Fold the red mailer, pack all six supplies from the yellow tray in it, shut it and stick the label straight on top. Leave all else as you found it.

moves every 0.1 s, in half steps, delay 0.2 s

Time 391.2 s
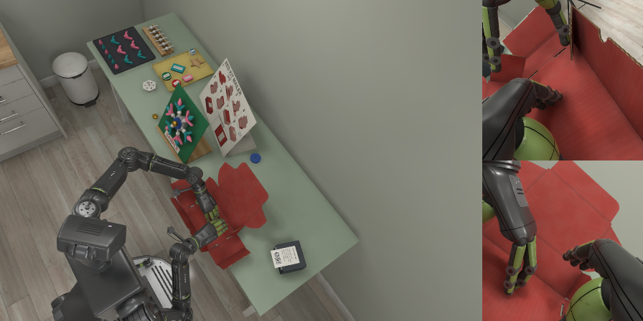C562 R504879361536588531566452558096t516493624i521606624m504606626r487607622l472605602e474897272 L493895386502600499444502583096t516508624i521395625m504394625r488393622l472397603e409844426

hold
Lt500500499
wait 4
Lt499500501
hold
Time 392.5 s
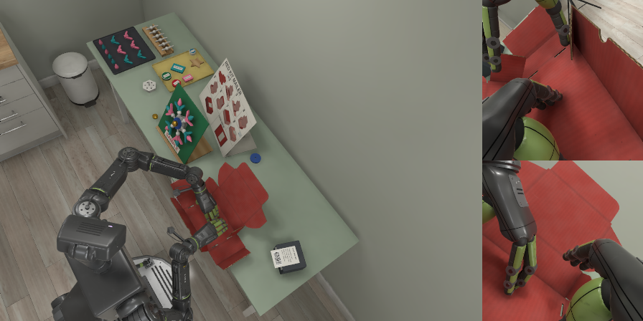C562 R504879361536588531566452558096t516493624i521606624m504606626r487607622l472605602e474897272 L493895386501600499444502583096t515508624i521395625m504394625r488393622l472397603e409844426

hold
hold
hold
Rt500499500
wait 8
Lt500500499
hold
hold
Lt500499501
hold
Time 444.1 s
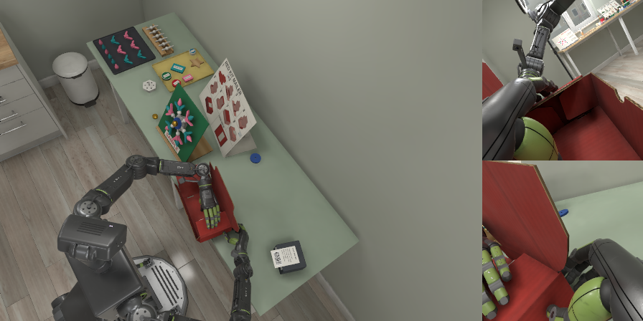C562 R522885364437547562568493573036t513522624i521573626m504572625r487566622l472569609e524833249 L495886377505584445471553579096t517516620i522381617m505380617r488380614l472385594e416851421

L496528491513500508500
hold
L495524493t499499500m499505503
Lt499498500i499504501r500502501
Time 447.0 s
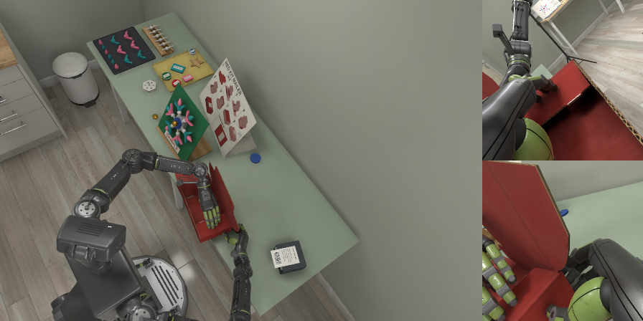C562 R522885364437547562568493573036t514522625i521574626m504572625r487566622l472569609e524833250 L496887380511595470471532590096t516523616i522381616m506375615r488382615l472385595e414844425

Li497512505m494533508
L499532513513494508500t499500501m494534508
L500530510509496509500t499500500m495535507r500501501
L497526507506496508500t499500500r501499500
L498522504505498507500r501497499
L496520505503498505500i499506502
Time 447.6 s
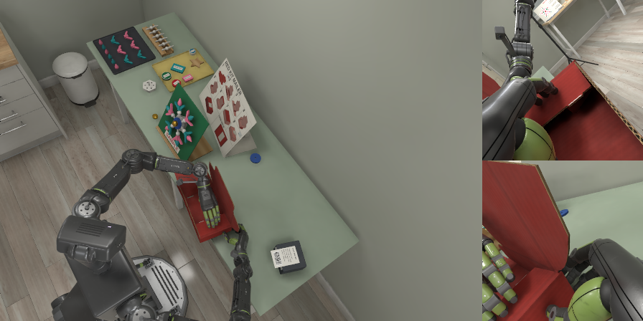C562 R522885364437547562568493573037t514522625i521574626m504572625r487566622l472569609e524833250 L496886380511594468472534590096t516523617i520385619m503379618r486386616l472385595e413845425

L495518503503498505500i500503501r500498499
L493514505503498505500i501501500m500525504
L493512505503498505500i501499499m500523503
L495508503505498504500i502495498m500520503
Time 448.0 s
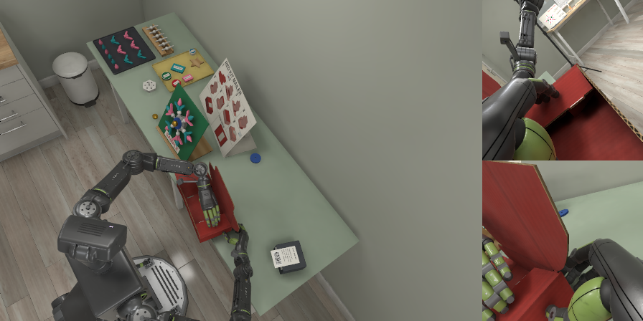C562 R522885364437547562567493573037t514521625i521574626m504572625r487566622l472569609e524833250 L496886379512592463473539588096t515523617i519390621m500388620r487383616l472385595e413846424

L495504503504498502500i501493498m501517503
L493502505502500503500i501494498m501513502
L493502505500500503500m501509501
Lm501504501
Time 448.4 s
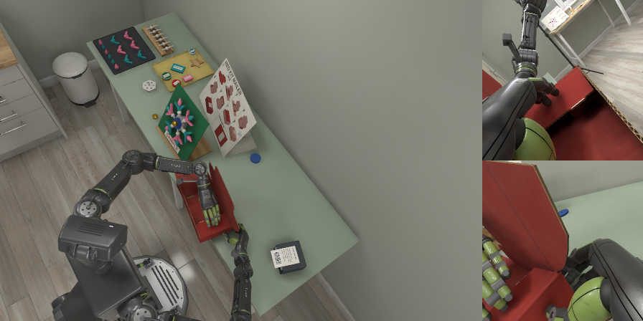C562 R522885364437547562567493574037t514521625i521573626m504572625r487566622l472569609e524833249 L496885379513591462473541587096t515523617i521386619m500395622r486383615l472385595e412847424

Lm501500501
L497502500m501497500
Lm502494500
Lm502491499
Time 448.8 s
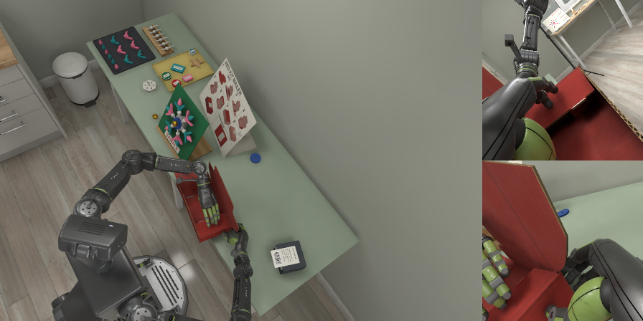C562 R522885364437547562567493574037t514521625i521573626m504572625r487566622l472569609e524833249 L495885380512591460472542587096t515523617i521383618m501398623r487383615l472385595e412847425

Lm503490498
Lm503491497
Lm503493497
Lm502496498
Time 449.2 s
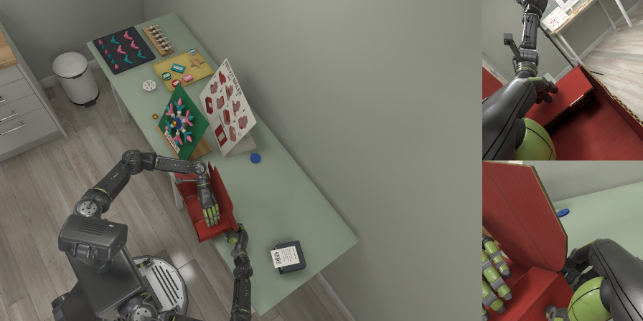C562 R522885364437547562567493574037t514521625i521573626m504572625r487566622l472569609e524833249 L495886380512591461472541587096t515523617i521383618m504387621r487382615l472385595e412847425

Lm501497499
Lm500498500
Lm499499500
Lm499501500
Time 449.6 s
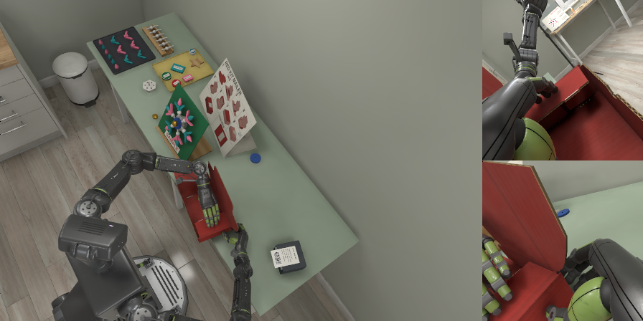C562 R522885364437547562567493574037t514521625i521573626m504572625r487566622l472569609e524833249 L495886380512591461472541587096t515523617i521383617m506381618r487382615l472385595e412847425

Li500501500m499501501
L497502500m499502501
L497504500503498500500
L497508502506498501500m499502501
L497510502508498501500
L498512501508498504500m498504501
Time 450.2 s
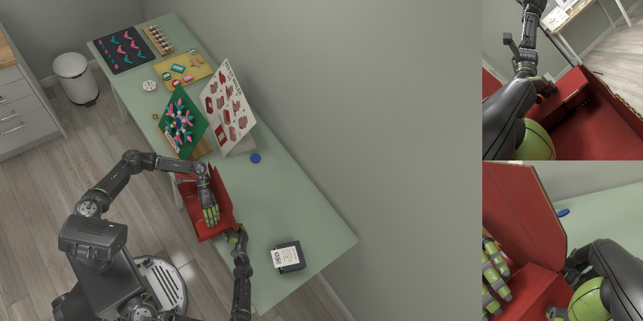C562 R522885364437547562567493574037t514521625i521573626m504572625r487566622l472569609e524833249 L495886380512592461472540587096t515523617i521383617m505381618r487382615l472385595e412847425

L498514501508498504500
L498514501510498503500i500502501m498507502
L498516501511496505500m498508503
L498518501512496506500i500503502m498509504
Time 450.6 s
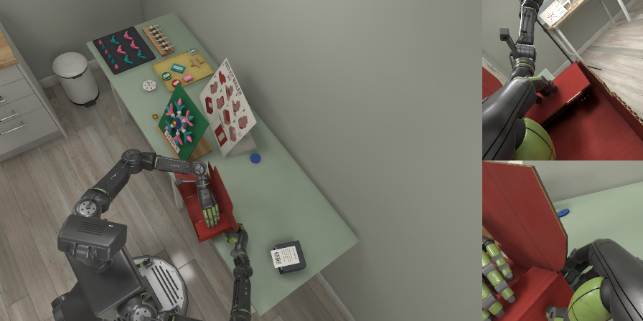C562 R522885364437547562567493574037t514521625i521573626m504572625r487566622l472569609e524833249 L495887381512593464471537588096t515523617i521382617m505378616r487382615l472385595e412846425

L498510501511498505500i500500501m498509504
L497510500508498504500i500499500m498509504
L499508498507498503500
hold
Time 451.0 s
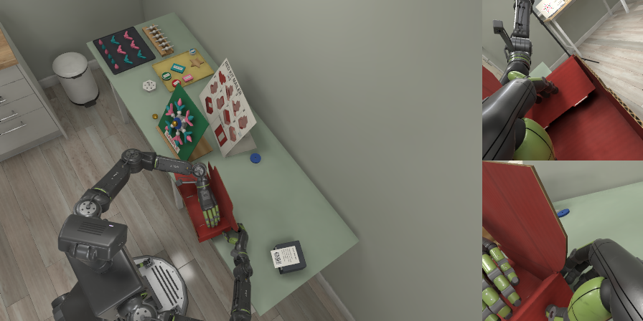C562 R522885364437547562567493574036t515522625i521572626m504572625r487566622l472569609e524833250 L495889381511595469469532589096t515523617i521384618m504382618r487382615l472385595e412845425

Lm500502501
Lm500501501
Lm501500501
L499502498504500502500m501499500
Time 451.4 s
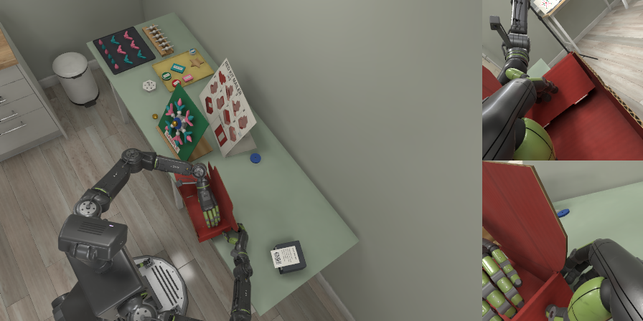C562 R522885364437547562567493574036t515522625i521572626m504572625r487566622l472569609e524833249 L495890381510595471468530590096t515523617i521383618m503387620r487382615l472385595e412845425

L502504496508500504500m501499500
L503506493511500505500m501499500
L505506494513500505500m500499500
L506508491513500505500m500498499
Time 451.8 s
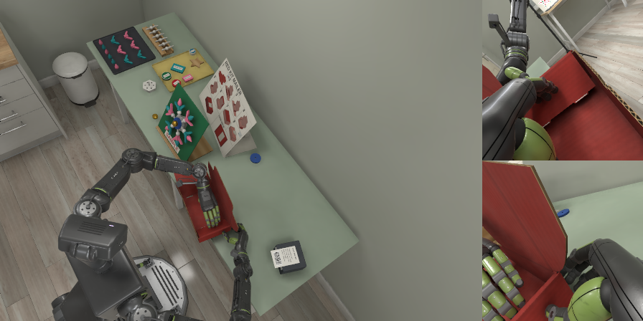C562 R522885364437547562567493574036t515522625i521572626m504572625r487566622l472569609e524833249 L495890381509596473467528590096t515523617i521383618m504385620r487382615l472385595e412844425

L506506488513500505500
L506504488511500505500m500498499
L505502489508500504500
L503502490r500498499
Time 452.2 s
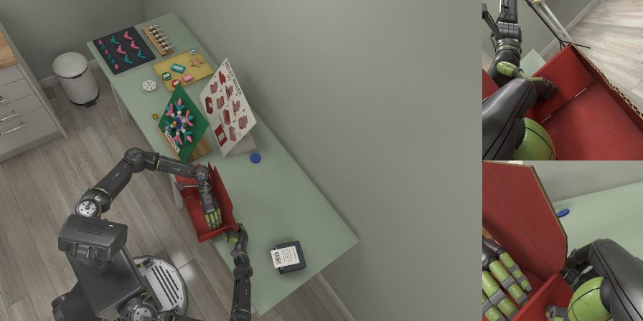C562 R522885364437547562567493574036t515522625i521572626m504572625r487566622l472569609e524833249 L497892380506598482466519592096t515523617i521383618m504384619r487383615l472385595e415842425

L503504490504500502500
L503504490m499498500
L504504492r499497499
L503504493503502500500i500499499m499497499r499496499
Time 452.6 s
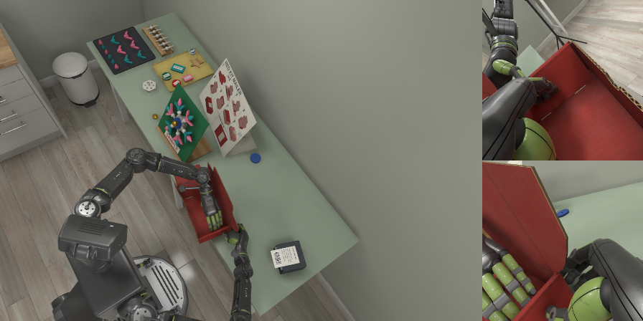C562 R522885364437547562567493574037t514521625i521572626m504572625r487566622l472569609e524833249 L498892379505599485466516593096t515523617i521384618m505384619r488384615l472385595e417841424

R492500503500500500500 Lr499495499
Lm499496499
Lr498494498
L500504493m499496499
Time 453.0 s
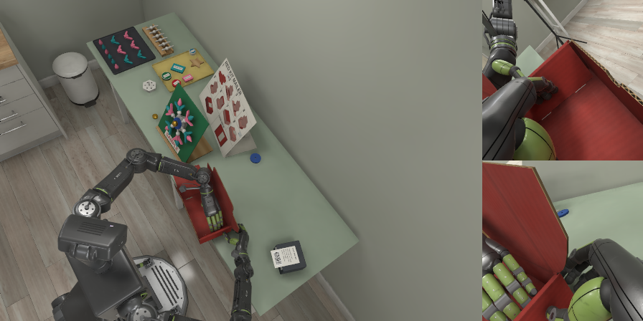C562 R522885364437547562567493574037t513520625i521572626m504572625r487566622l472569609e524832249 L498892379506599485466516593096t515523617i521383617m505384619r489384616l472385595e418841424

L501504492502500503500
R492500506 Lr497494497
R493502507 L502504489504498502500m498496499r497493497
R491502509 L504504488505496504500
R490502510t502493500i500510500m500509501r500516500l500516500 L504506485r496493497
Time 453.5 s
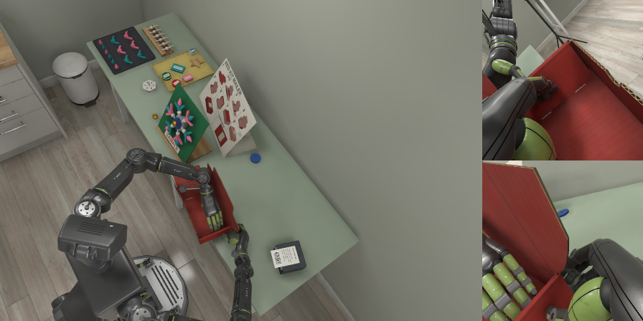C562 R523885364437547562567493574037t513520625i521571626m504572625r487566622l472569609e524832249 L498892379506599485466516593096t515523617i521383617m504384619r489384616l472385595e418841424

Rt503504500i500499500m500500501r500503500l500499500 L506506484504496502500m498495499r496492496
R487500509t504499500i500505500m500504500r500509500l500509499 L507506483
R487498509t506497500i500506500m500505500r500507499l501508499 L506506484505496504500m498494498
R486500512t508496500 L507506483i499500500r496491496
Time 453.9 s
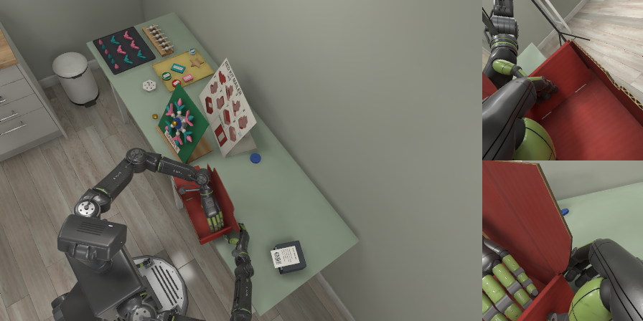C562 R523885364437547561567493574046t510514624i521574626m504576626r487574622l472574610e525832250 L499892378506599486463515592096t515523617i521383617m504384619r488384616l472385595e418841424

Rt510497501m500504500 Lm498493498
Rt512500501l500501500 L507508485503498505500i499499500m498492498r496490496
R484498509t513502501
Rt514504501
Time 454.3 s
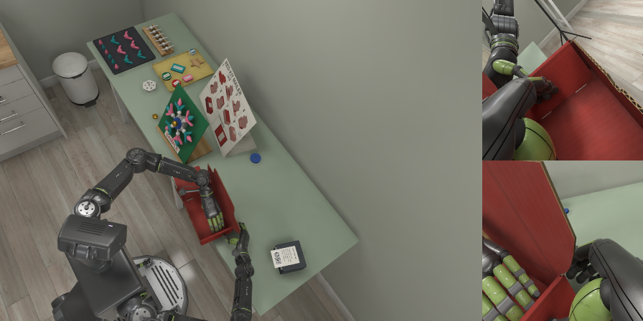C562 R523885364437548561566493574059t508508623i521582626m504582626r487582621l473585609e525832251 L499892377506599486462515591096t515523617i521384618m504385619r488384615l472385595e418841424

Rt516505501 Li500498499m498492497r495490496
Rt517505501 Lm498492497r495490495
Rt518506501 L505506489m498491497
Rt519507501 L503504490505498504500i500498499
R483496510t520508501 L503504493m497492498
Rt520509501 L502504496505496504500m497492498r495490496
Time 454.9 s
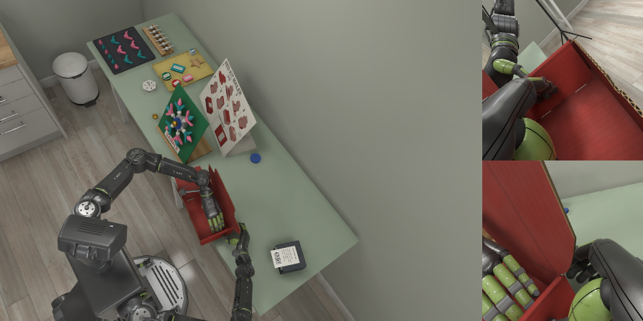C562 R523886364437548561566493575059t509508623i521582626m504582626r487582621l473585609e525831251 L499892377506599486461515591096t515523617i521384618m504383619r488383615l472385595e418841424

Rt520509500 L500504497508496504500m497492498
Rt520509500 L499506498
R484492512 L500508497508498504500i500501500r496493496
R485492510t520509499 L499510496510498507500m497494498
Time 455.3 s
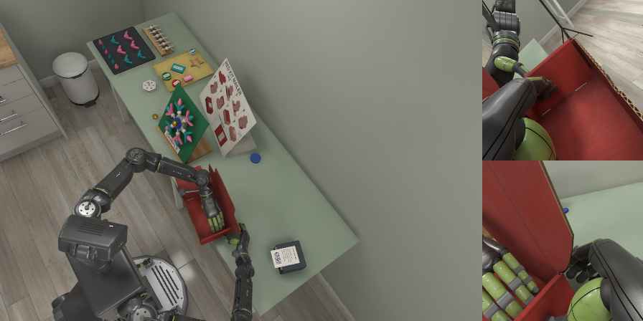C562 R523886363437548561566493575058t512509624i521582626m504582626r487582621l473585609e525832250 L499892378506599488460514590096t515523617i521382617m504381619r487380615l472385595e417840424

R487492509t519510499 L500510493510498507500m497495498r496495497
R487492509 L501512494509500506500r497496498
R487490509 Lm498496499r497497499
L500508493506500505500m499496499r498497499
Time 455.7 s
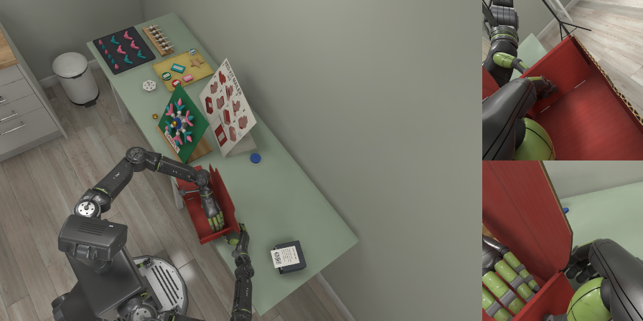C562 R523886363437548561566492575057t515510625i521582626m504582626r487582621l473585609e525832250 L499893379505600491458510590096t515523617i521383617m503380618r486378613l472385595e417839425

Rt516511499 L499506491m500496499r499497499
Rt515511499 Lm500496499r499498499
Rt514511498 Lm500496499r500498499
Rt513511498 L497506490m500496499
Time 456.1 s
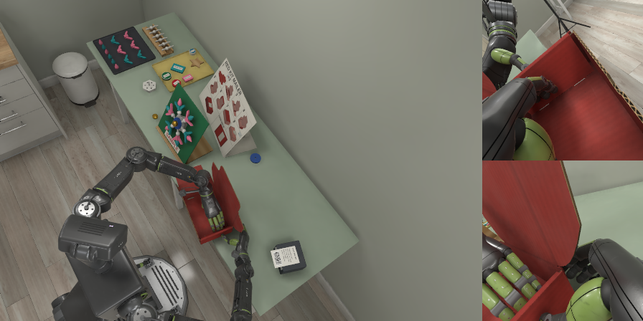C562 R523886363437548561566492575057t518510625i521582626m504582626r487582621l473585609e524832250 L499893379504600493457508590096t515523617i521383617m503382619r486380614l472386595e418839424

L499506488
R489492513t512512499 L500506486m501495499r500498499
L501506484502502503500i500499500r501498499
R488492514t511513499 L502506482r501497499
L502506482
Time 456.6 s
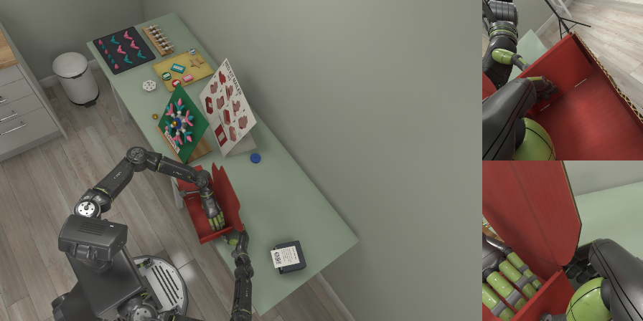C562 R522886363437548561566492575057t518510624i521582626m504582626r487582621l473585609e524833250 L499893379504600493457508590096t515523617i521385618m503384619r486382615l472386595e418839424

R485494513t511514499 L502506479i499496498m501491497
R484494516t511514499 L503506476502504503500i499494498
Rt510514499 L503508473m500488496r501494498
Rt510515499 L505506472i498492497r501493497
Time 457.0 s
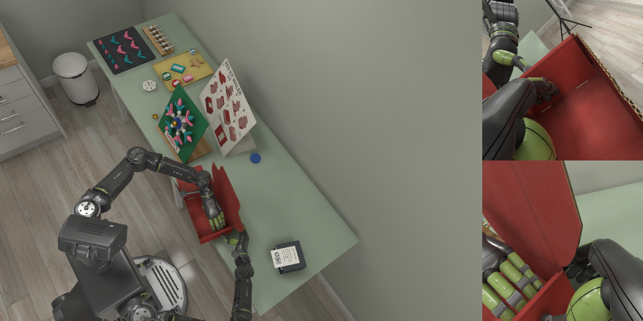C562 R522886363437548561566493575058t517509624i521582626m504582626r487582621l473585609e525832250 L500893378504600492457509590096t515523617i522387619m504387620r487384616l472386595e418839424

R483494517 L505506472i498491496m501487495
Rt511516499 L505506472504504502500i498490495m501486495r501492497
Rt511517499 Li498490494m500485494r501492496
Li498490494m500485494r501492496
